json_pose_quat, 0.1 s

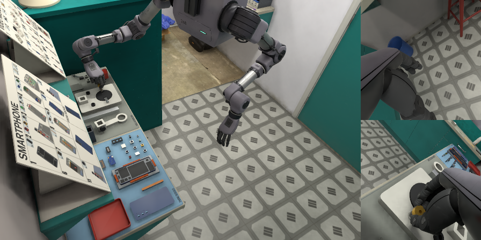R 407 -382 909, 3 0 -100, 0 100 0, 16, tips 16 30 124, 22 60 125, 5 62 125, -12 43 55, -28 40 51. L 82 305 826, -33 10 -94, -94 8 34, 96, tips 15 12 123, 26 -105 124, 5 -106 125, -16 -106 122, -40 -102 103. Base. Camera 900 721 1857, -50 -46 -73, -72 69 5
{"right": {"position": [0.407, -0.382, 0.909], "rotation": [0.014, 0.000, 1.000, 0.002], "gripper": 0.016, "thumb": [0.016, 0.030, 0.124], "index": [0.022, 0.060, 0.125], "middle": [0.005, 0.062, 0.125], "ring": [-0.012, 0.043, 0.055], "little": [-0.028, 0.040, 0.051]}, "left": {"position": [0.082, 0.305, 0.826], "rotation": [0.090, 0.663, -0.728, -0.152], "gripper": 0.096, "thumb": [0.015, 0.012, 0.123], "index": [0.026, -0.105, 0.124], "middle": [0.005, -0.106, 0.125], "ring": [-0.016, -0.106, 0.122], "little": [-0.040, -0.102, 0.103]}, "base": [0.000, 0.000, 0.000]}

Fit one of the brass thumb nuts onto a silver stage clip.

{"right": {"position": [0.407, -0.382, 0.906], "gripper": 0.001, "thumb": [0.017, 0.050, 0.118], "index": [0.021, 0.051, 0.122], "middle": [0.005, 0.050, 0.119], "little": [-0.027, 0.040, 0.050]}}
